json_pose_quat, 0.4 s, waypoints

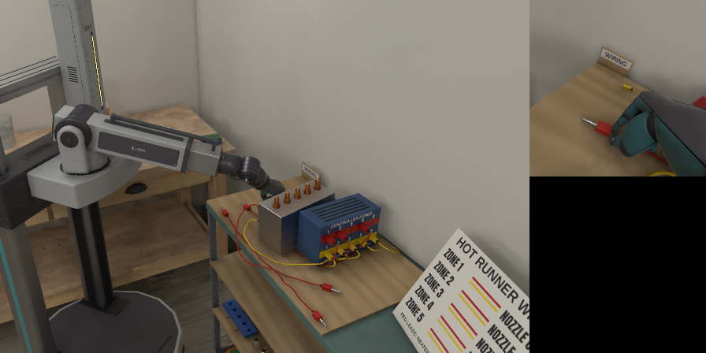R 579 331 876, -18 16 -97, 66 75 0, 0, tips 13 39 122, 17 54 121, 6 35 82, -8 30 74, -18 31 66. Base. Camera 1207 -1182 1884, -35 80 -48, 92 40 1
{"arm": {"position": [0.579, 0.331, 0.876], "rotation": [0.111, -0.348, -0.930, -0.042], "gripper": 0.000, "thumb": [0.013, 0.039, 0.122], "index": [0.017, 0.054, 0.121], "middle": [0.006, 0.035, 0.082], "ring": [-0.008, 0.030, 0.074], "little": [-0.018, 0.031, 0.066]}, "base": [0.000, 0.000, 0.000]}

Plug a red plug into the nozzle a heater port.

{"arm": {"position": [0.572, 0.335, 0.874], "rotation": [0.113, -0.348, -0.930, -0.042], "thumb": [0.015, 0.042, 0.122], "index": [0.017, 0.053, 0.121], "middle": [0.006, 0.035, 0.084], "ring": [-0.008, 0.031, 0.075], "little": [-0.017, 0.032, 0.068]}, "base": [0.000, 0.000, 0.001]}
